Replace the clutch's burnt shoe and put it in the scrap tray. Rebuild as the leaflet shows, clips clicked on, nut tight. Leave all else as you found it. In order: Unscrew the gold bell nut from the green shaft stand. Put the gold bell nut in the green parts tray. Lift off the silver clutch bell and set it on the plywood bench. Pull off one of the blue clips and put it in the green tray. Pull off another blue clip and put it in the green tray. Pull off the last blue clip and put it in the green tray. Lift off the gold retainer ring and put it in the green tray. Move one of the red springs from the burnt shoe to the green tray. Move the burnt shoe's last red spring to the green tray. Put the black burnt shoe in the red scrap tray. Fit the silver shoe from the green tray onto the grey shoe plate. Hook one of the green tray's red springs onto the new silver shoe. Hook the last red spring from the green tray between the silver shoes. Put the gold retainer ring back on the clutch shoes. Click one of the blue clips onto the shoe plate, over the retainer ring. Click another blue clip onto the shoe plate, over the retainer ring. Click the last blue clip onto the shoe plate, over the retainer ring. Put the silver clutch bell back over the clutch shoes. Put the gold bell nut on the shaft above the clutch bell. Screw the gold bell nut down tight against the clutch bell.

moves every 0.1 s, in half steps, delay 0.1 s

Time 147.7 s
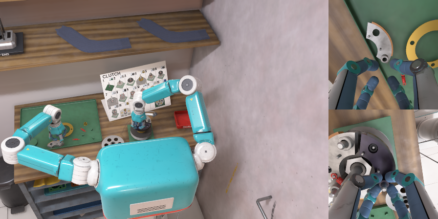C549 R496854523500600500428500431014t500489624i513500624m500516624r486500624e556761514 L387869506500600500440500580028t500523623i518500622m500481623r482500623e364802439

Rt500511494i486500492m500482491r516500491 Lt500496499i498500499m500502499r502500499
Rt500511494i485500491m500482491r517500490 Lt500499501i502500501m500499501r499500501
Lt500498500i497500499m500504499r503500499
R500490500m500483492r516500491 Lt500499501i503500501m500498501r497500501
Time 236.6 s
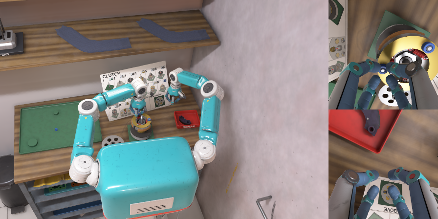C549 R547859578500600500401500514024t500481623i519500623m500519623r481500623e587779523 L494847541500600500598500482018t500516622i515500622m500484622r485500622e436800498

L473452497t500502501i503500501m500498501r497500501
L448450495t500502501m500498501
L422464492500498500500
L401484491
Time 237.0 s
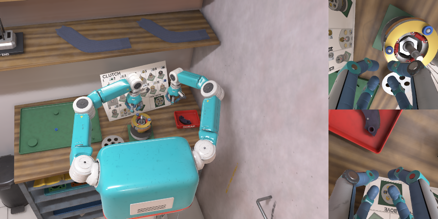C549 R547859578500600500401500514024t500481623i519500623m500519623r481500623e587779523 L486838541500600501598500482023t500518623i518500623m500482623r482500623e431795497

L392500490498498499500
L392510490
L394520491500498500500
L397528490
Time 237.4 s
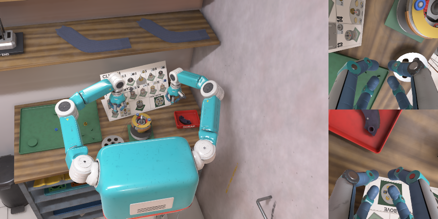C549 R547859578500600500401500513024t500481623i519500623m500519623r481500623e587779523 L463839539500600500599500484024t500519623i518500623m500481623r482500623e411796492

L397532490499498502500
L397534490
L397534490500498500500
L398532492
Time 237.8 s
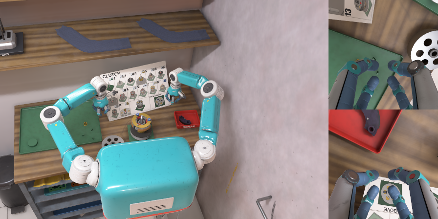C549 R547859578500600500401500513024t500481623i519500623m500519623r481500623e587779523 L440847537500600500599500485024t500519623i518500623m500481623r482500623e395800484

L398532492500498500500
L398532492
L397532490500498500500
L398532492500498500500
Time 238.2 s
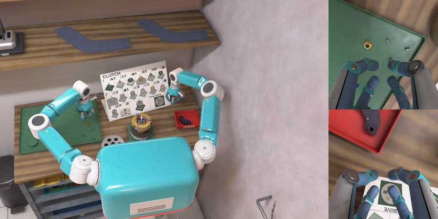C549 R547859578500600500401500513024t500481623i519500623m500519623r481500623e587779523 L417854536500600500599500486024t500519623i518500623m500481623r482500623e383803474

L398532492
L397532490499498502500
L397532490
L398534492502498501500
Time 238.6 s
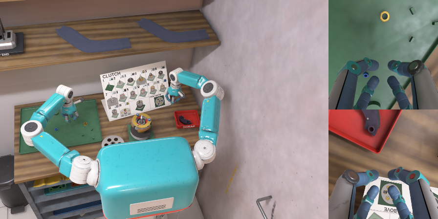C549 R547859578500600500401500514024t500481623i519500623m500519623r481500623e587779523 L395862534500600499599500488024t500519623i518500623m500481623r482500623e377806465

L407536492
L423538493500498500500
L447538494500498500500
L473534497
